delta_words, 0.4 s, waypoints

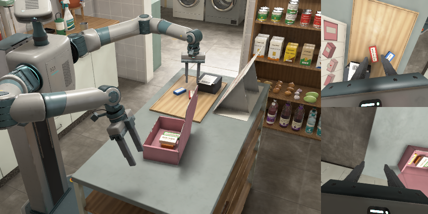R -103 811 974, 33 94 -11, 29 0 96, 75. L 167 877 1707, -1 100 0, -100 -1 9, 49. Base. Camera 992, -1 52 85, 100 1 0

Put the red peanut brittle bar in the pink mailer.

R right 0 L right 1 down 7 away 3 ccw 1 B500500500
